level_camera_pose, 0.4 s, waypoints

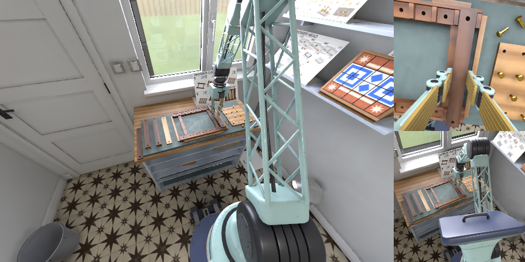R 152 672 808, 1 100 -4, 95 0 32, 35. Camera 749, 0 74 68, 100 0 0
R538668452501600496595500532035

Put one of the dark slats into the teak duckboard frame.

R538670452500600500595500532025
